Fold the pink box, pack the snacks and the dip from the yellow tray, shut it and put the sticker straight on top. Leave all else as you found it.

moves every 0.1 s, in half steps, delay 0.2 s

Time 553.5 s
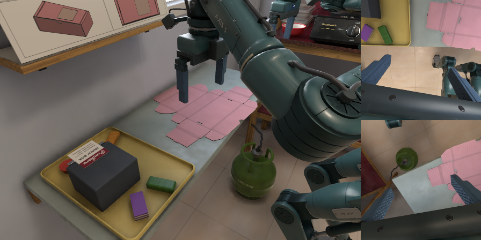C535 R583567461500600500428500431110e644538498 L511566372500600500572500569110e540543311

hold
B500502500
B501506502
B502511503
B504517505
B505522506
B505527507
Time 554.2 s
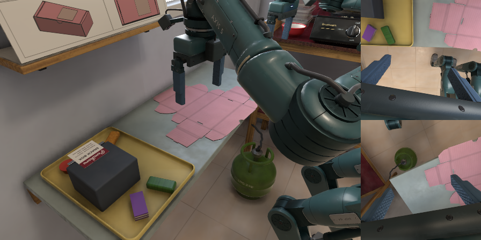C535 R580567458499600500428500430110e641538496 L508566370500600500572500570110e538543309

B506531508
B507534509
B507535510
B507536510
B507537510
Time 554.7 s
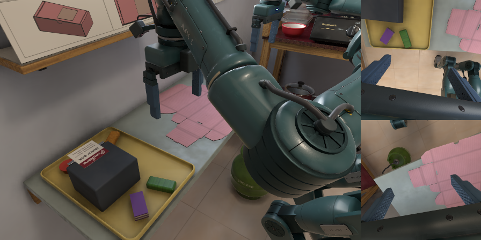C535 R564567448500600500431500428110e626538488 L495566357500600500570500572110e528543298

B507536510
B507534510
B506531509
B505528508
B504524506
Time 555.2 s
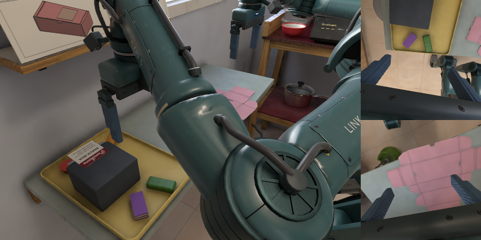C535 R545567434500600500433500425110e605538476 L480566340500600500567500574110e514543282

B504519505
B503513504
B502507502
hold
hold
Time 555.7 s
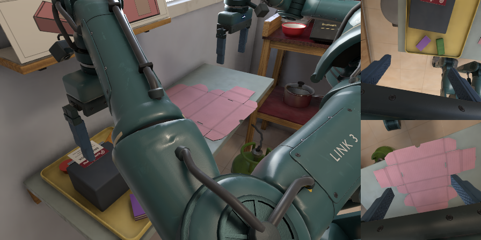C535 R535567426500600500435500424110e593538468 L472566331500600500565500576110e507543273

hold
hold
R502502501498504499500 L503502505501496498500
R504506499496508501495e512494508 L507504512501492498496
R506510500491514501500e521488515 L510506522499488496500e491502510
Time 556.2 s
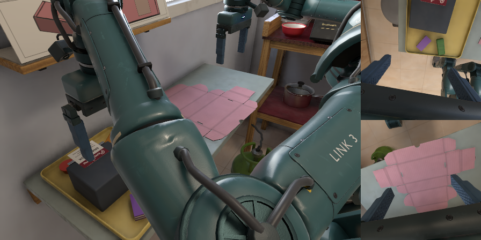C535 R536567426500600500435500424110e593538468 L472566331500600500565500576110e506543272

R508512500487518502490e524488518 L515508527500484494496
R508514500485522502500e530492519 L515510534500480494500
R510518501483524501496e533494523 L518516537500478492496e485514523
R510518501482524503500 L519516539500476492500
R511516499482526503495 L521514540502476492496e488504519
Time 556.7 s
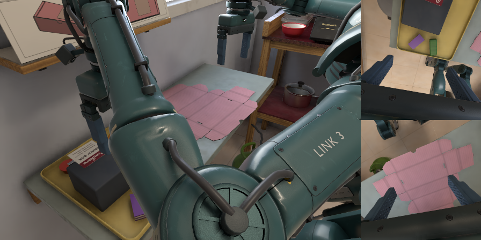C535 R537569426498600491425493434099e598536472 L475567337504600500555498583102e504544276

R513518500483526501500 L523514541502476492500e488502519
R510516501483526501495 L521512540500476492496
R510516501482526503500 L521512540501478490500e488502519
R510516501482526503495 L522514538501478490496
R512516502483524501500 L520514537500476492500
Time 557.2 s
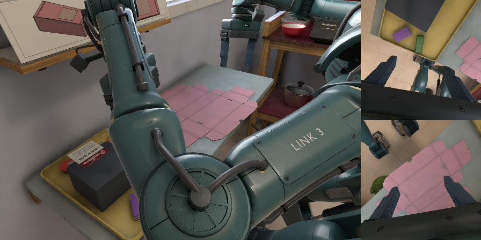C535 R540574426492597477412482456085e606541477 L480571348511599502535494593090e500547282

R510516501483524501495 L519516541502476492496
R510516503482526503500 L519514541502476492500
R510516501482526503496e543516511 L519514539500478492496
R510516501483526501500 L519514539500478492500
R510516501483526501495 L519514539500476492496
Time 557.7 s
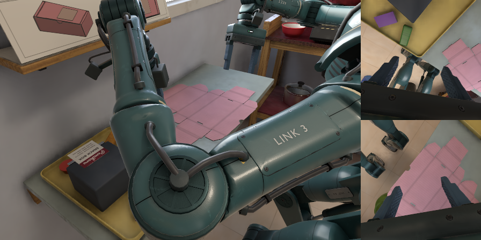C535 R543578427482591463405475484072e616548481 L486575359519598507511491599078e497549288

R510518501482526503500 L519512541500476492500
R510516503482526503495 L521510542500476492496
R509516505482526503500 L521510542502476492500
R509514505483524501495 L521510540502476492496
R509514505485524502500 L521512540500478492500
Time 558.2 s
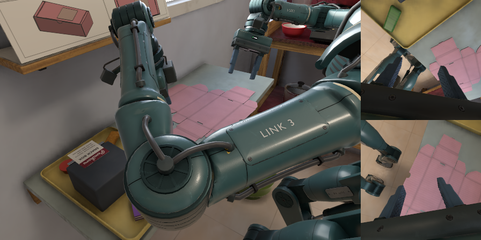C535 R546583427470584455405472512062e628553483 L491579370524596512489491599070e495551294

R510516503482526503495 L521516542501478490496
R510516503482526503500 L519516541501476490500
R507514504483526501496 L519514541500476492496
R507514504483526501500 L519512541502476494500
R510516503482526503495 L519512541502476492496
